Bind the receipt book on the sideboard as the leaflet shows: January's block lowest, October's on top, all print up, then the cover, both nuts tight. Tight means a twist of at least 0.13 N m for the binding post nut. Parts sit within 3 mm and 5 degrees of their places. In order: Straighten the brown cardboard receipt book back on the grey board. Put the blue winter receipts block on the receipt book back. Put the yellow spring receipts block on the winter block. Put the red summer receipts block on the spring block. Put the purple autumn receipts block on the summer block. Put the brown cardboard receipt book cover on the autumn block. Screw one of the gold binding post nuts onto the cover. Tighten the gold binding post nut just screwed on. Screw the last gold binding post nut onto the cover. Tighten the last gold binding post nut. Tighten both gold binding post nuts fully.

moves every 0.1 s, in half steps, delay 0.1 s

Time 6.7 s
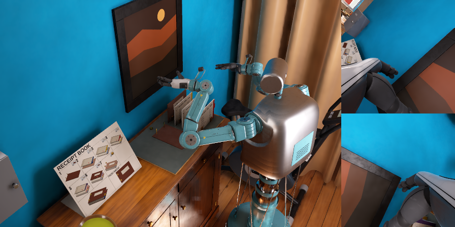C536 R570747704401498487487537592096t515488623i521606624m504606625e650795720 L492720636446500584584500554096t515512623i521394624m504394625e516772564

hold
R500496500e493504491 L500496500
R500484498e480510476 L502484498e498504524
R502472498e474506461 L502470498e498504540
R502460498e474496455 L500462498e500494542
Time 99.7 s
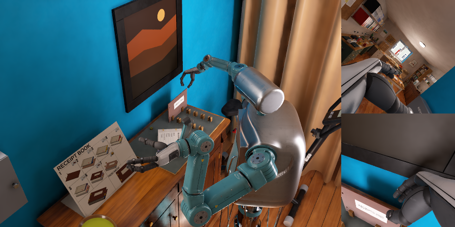C536 R517787721467585459418496557031t515524624i521570626m504570625e592740669 L468683448403500525525500597096t515512623i521394624m504394625e516754443

hold
R498504498
hold
hold
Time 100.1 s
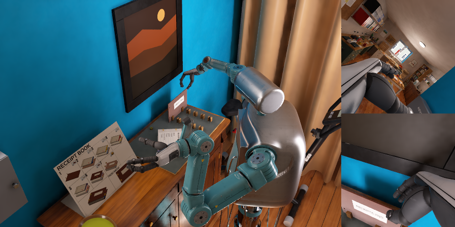C536 R517789720467585459418496558031t515524624i521570626m504570625e592740669 L468683448403500525525500597096t515512623i521394624m504394625e516754443

R493518491t500502500i500496500m500498500
R486536482t500504500i500494500m500495500
R482546478i500494500
R482548478t500504500i500494500m500495500
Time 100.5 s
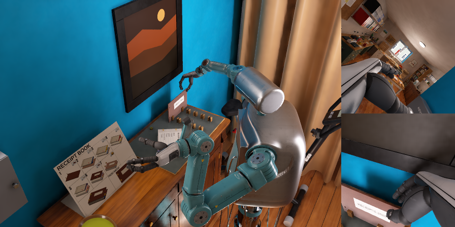C536 R514795717467585459418496558023t515527624i521565626m504566625e593742669 L468683448403500525525500597096t515512623i521394624m504394625e516754443

R484542480t500504500i500494500m500495500
R487530485t500504500i500494500m500495500
R495514491t500504500i500494500m500495500
R498504498t500504500i500494500m500495500
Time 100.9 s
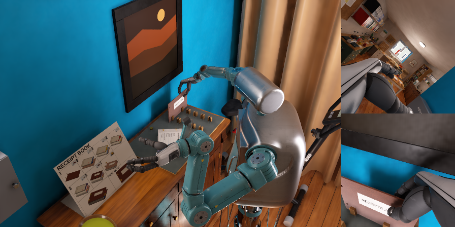C536 R512802714467585459418496558013t516531624i521558626m504561625e592744668 L468683448403500525525500597096t515512623i521394624m504394625e516754443

Rt500504500i500493500m500495500
R500500500t499504500i500494499m500495500
Rt499505500i500497499m500495500
Rt500505500m500495500
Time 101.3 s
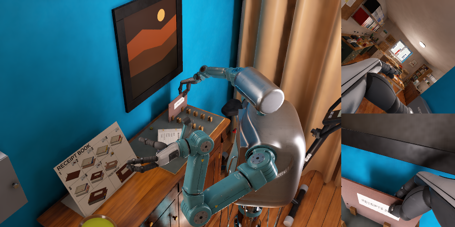C536 R512802714467585459418496558003t515536625i521552626m504555625e592744668 L468683448403500525525500597096t515512623i521394624m504394625e516754443

Rt500504499i499495499m500499500
Rt502514494i499487495m501497497
R500498500t503523489i498481491m501493495
R496490498502500498500t503527487i498479489m501492495
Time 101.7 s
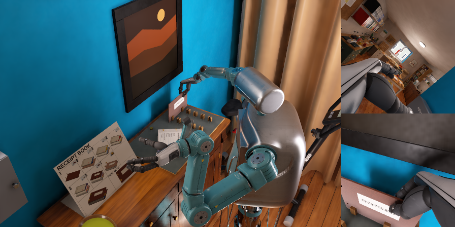C536 R512802714467585459418496558000t515537624i522550626m504552624e592744668 L468683448403500525525500597096t515512623i521394624m504394625e516754443

R495476493504500496500t503528488i497480490m500493497
R492458483511500493500
R483444472515500489500
R472428457520500484500i498479490
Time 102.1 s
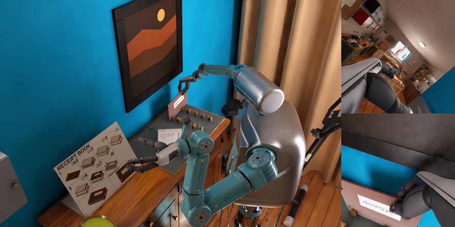C536 R510795711472589465418497558000t515538624i521551626m504552624e597738669 L468683448403500525525500597096t515512623i521394624m504394625e516754443

R464422444524498482500
R462426436530492483500
R465438430534486483500
R469450428538480482500
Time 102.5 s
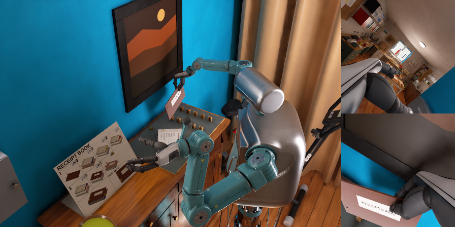C536 R503780698485598484415496552000t515538624i521551626m504552624e599733670 L468683448403500525525500597096t515512623i521394624m504394625e516754443

R471460427542472480500
R474470423544466480500
R476476419546462481500
R480486416548458479500
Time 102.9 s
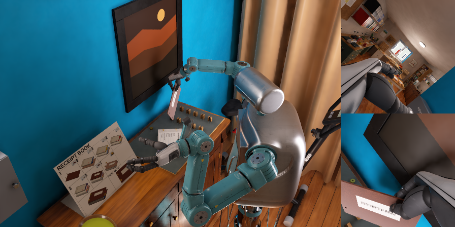C536 R498773683499599515405495529000t515538624i521551626m504552624e594735669 L468683448403500525525500597096t515512623i521394624m504394625e516754443

R485492414548456479500e460512496
R487500414549452477500e456512494
R489504414551450477500e453512491
R493510415553448477500e457512492
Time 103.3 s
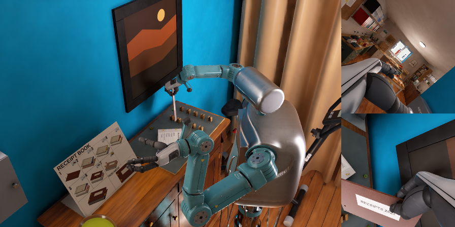C536 R495772667503586551400506495000t515538624i521551626m504552624e585738668 L468683448403500525525500597096t515512623i521394624m504394625e517754443

R494512417553446477500e457518490
R496516419551444475500e455518487
R498522419551444475500
R500524424553444475500
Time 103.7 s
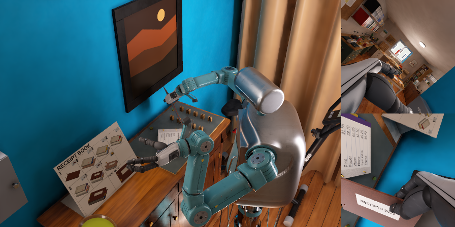C536 R494774650489561578412531463000t515538624i521551626m504552624e576742666 L468683448403500525525500597096t515512623i521394624m504394625e516754443

R504528426551446475500
R505528430551446475500
R505530432549446477500
R505530436549448477500
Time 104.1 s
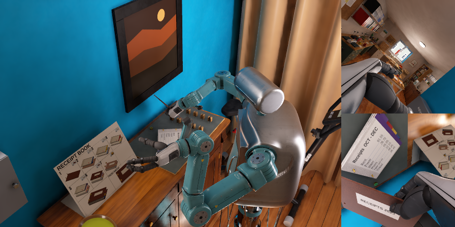C536 R493779636463533587439561450000t515538624i521551626m504552624e567746662 L468683448403500525525500597096t515512623i521394624m504394625e516754443

R506530440546450479500
R508530444544450478500
R507530448542452480500
R507528454538456482500
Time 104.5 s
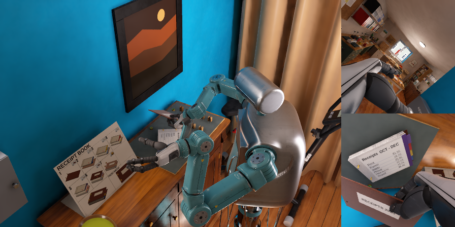C536 R494785623436514576467584457000t515538624i521551626m504552624e562750658 L468683448403500525525500597096t515512623i521394624m504394625e516754443

R506526458536460484500
R508524465532464485500e483502488
R507522471527470487500e485500490
R506518477521476490500e489500493
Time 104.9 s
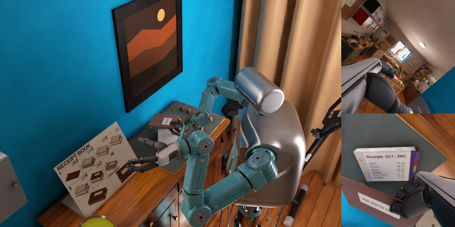C536 R494790615419506558487595473000t515538624i521551626m504552624e558751656 L468683448403500525525500597096t515512623i521394624m504394625e516754443

R506516483515482493500
R503514490508490497500t505527487i498478489m501494497
R500512496
R500508500
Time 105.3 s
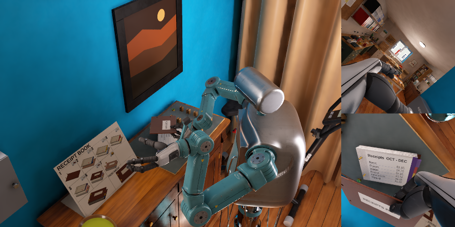C536 R495793612414504552492597479000t515538624i521551626m504552624e557752655 L468683448403500525525500597096t515512623i521394624m504394625e516754443

R500502500500500500500
R500500500
hold
R502504500
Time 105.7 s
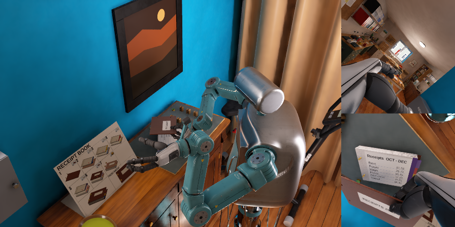C536 R495793612414505551492597479000t515538624i521551626m504552624e557752655 L468683448403500525525500597096t515512623i521394624m504394625e516754443

R516524502498498502500
R530546503496496502500
R534554503496496502500
R528550501496498502500
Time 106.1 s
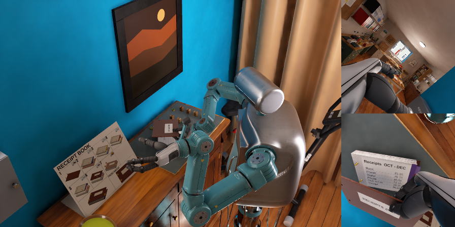C536 R500801612413505550492597476000t515538624i521551626m504552624e562756656 L468683448403500525525500597096t515512623i521394624m504394625e516754443

R522544500496498502500
R516538500
R512528501498500500500
R508518501
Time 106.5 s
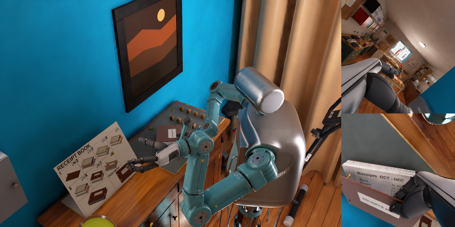C536 R503810612413506549492596474000t515538624i521551626m504552624e564759656 L468683448403500525525500597096t515512623i521394624m504394625e516754443

R504508500
hold
R500500500
hold
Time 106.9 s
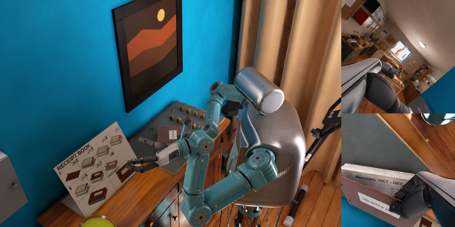C536 R504811612413506549492596474000t515538624i521551626m504552624e565760656 L468683448403500525525500597096t515512623i521394624m504394625e516754443

hold
R500502502500498502500
R500504502
R502508502
R502510500t504527488m500495498
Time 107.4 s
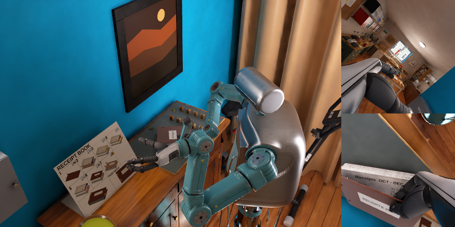C536 R504811613413506548491596473000t515538624i521551626m504552624e565760656 L468683448403500525525500597096t515512623i521394624m504394625e516754443

R500508500
R500506500
R500506500498498498500
R500504500496498496500
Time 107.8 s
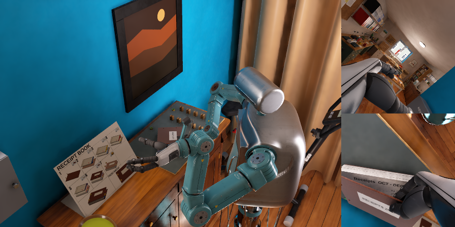C536 R504813613413506548492596473000t515538624i521551626m504553625e566760656 L468683448403500525525500597096t515512623i521394624m504394625e516754443

hold
hold
hold
R500500500498498496500t502514495i499489495m500497499
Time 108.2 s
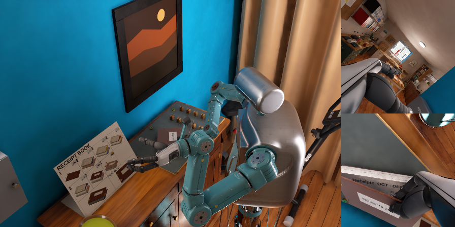C536 R504814613412508547494596472000t515538624i521551626m504553625e566760657 L468683448403500525525500597096t515512623i521394624m504394625e516754443

R500500498495496489500t499500500i500499500m500499500
R498502496490494483500t500499500i500501500m500501500
R499504494486492476500t500499500i500502500m500502500
R497504490485492472500t500499499i500503500m500502499
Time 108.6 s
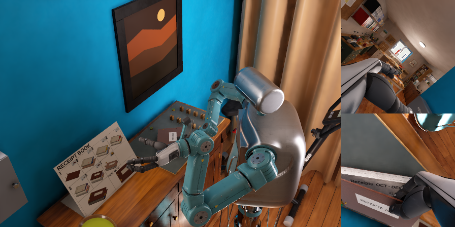C536 R504814612412519544504594467002t515535625i522551626m504554625e567756659 L468683448403500525525500597096t515512623i521394624m504394625e516754443

R498506484485492472500t501499499i500507501m500503499
R498504478486492476500t501493499i501516499m500509499
R501502472490494483500t501486500i500524499m500511500
R508500463493496489500t500489501i499518499m500517500
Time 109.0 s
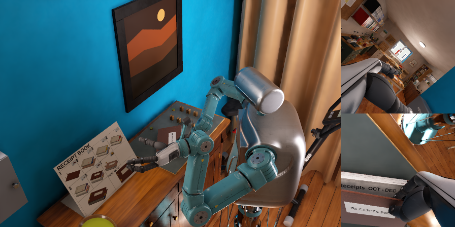C536 R503816608415539536523588458013t515532624i522558627m504561624e565753659 L468683448403500525525500597096t515512623i521394624m504394625e516754443

R513500449495498493500t500495501i499509500m500514500e466508478
R523500428496498496500m501510499
R529496413499498494500t500501500i500498500m501504500
R528484426493496487500m500497501
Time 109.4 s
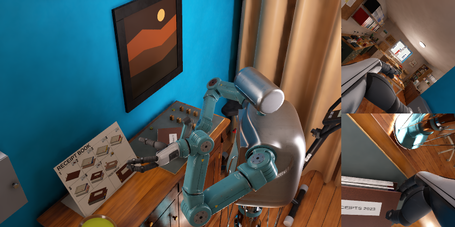C536 R507816595416544533528585456035t515524625i521571626m504577624e556756652 L468683448403500525525500597096t515512623i521394624m504394625e516754443

R521470454488494481500m499494501
R513454491486492476500m499493501
R508442519485492474500m500496500
R501440546485492474500
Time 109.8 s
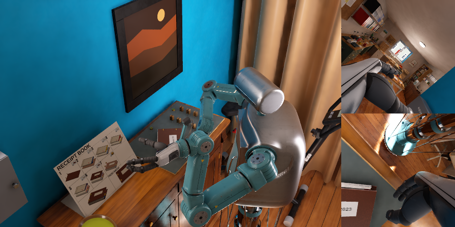C536 R512809588422558525542576451032t515524625i521570626m504571626e555750654 L468683448403500525525500597096t515512623i521394624m504394625e516754443

R497444566488494479500
R493458570491496485500
R492472559493496491500
R494486536496498496500
